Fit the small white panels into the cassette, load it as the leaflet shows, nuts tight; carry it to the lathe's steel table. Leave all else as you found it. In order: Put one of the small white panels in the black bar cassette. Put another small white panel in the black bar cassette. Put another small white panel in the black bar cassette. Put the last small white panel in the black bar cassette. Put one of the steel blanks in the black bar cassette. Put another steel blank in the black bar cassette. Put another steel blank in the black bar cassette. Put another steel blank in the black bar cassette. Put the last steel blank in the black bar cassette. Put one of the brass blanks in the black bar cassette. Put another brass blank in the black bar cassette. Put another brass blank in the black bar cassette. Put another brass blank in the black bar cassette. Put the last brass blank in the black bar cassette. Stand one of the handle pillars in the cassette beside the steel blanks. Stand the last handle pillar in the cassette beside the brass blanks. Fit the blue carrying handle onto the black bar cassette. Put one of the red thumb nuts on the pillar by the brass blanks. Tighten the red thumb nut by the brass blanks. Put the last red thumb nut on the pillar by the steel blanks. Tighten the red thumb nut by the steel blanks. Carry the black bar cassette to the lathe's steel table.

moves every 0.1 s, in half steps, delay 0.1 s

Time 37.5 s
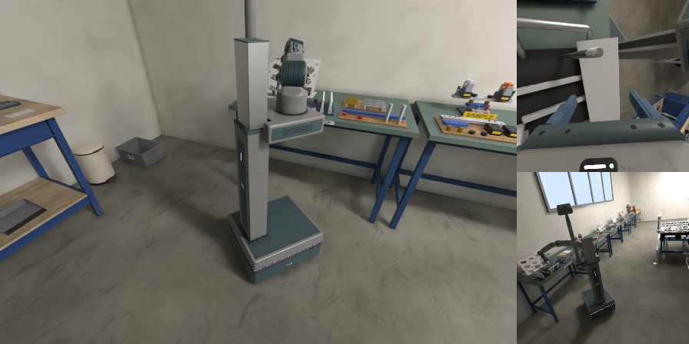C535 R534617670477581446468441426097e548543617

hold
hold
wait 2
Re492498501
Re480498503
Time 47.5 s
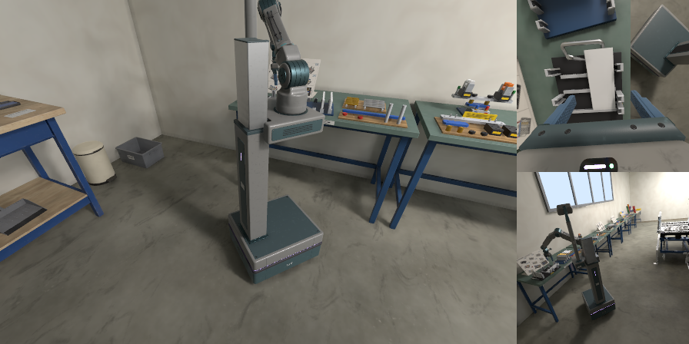C535 R532603667510599497462501408102e511499594

R500562506
R500560500
R500556496
R500548498
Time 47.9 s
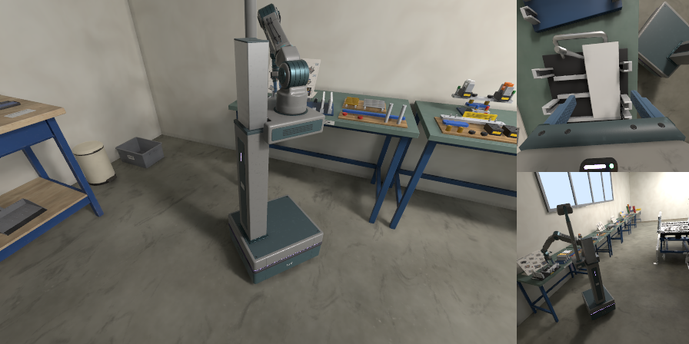C535 R532616668510599497462501408102e511507600

R500528498
hold
hold
R500500500
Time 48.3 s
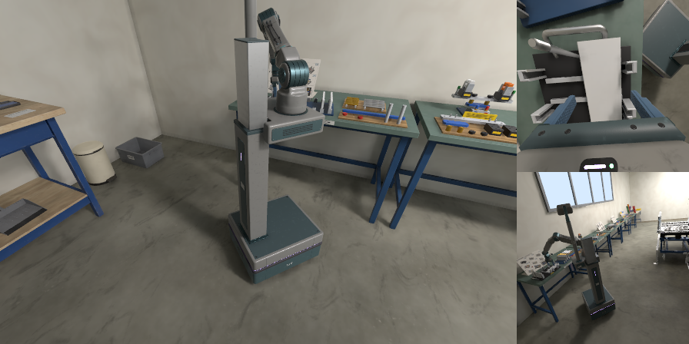C535 R532623668510599497462501408102e511510602

hold
R500500500
hold
hold
R500512498498500500500
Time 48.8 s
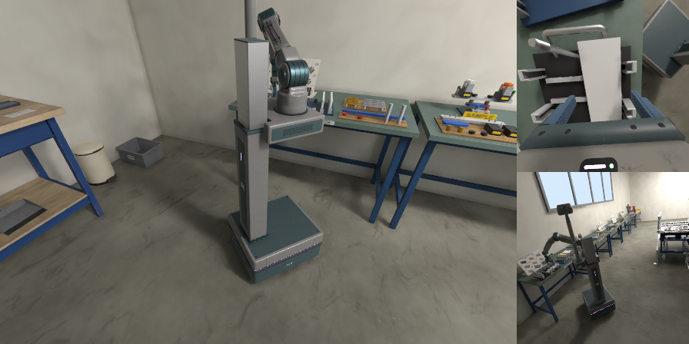C535 R532623668510599497462501408102e511510602

R500524498
R500530500
R502530500
R504530498
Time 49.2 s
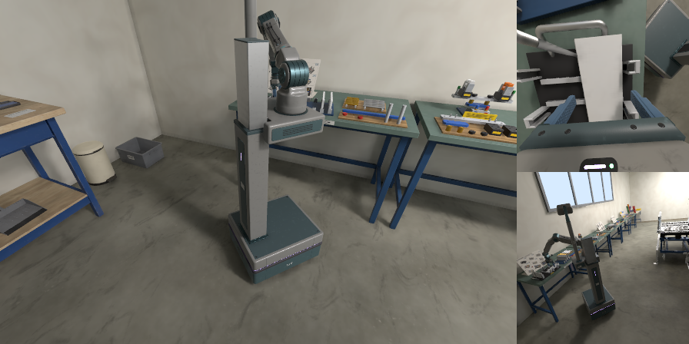C535 R532628668510599496462500408102e511513603

R504530500
R504532498
R504530496
R502518496
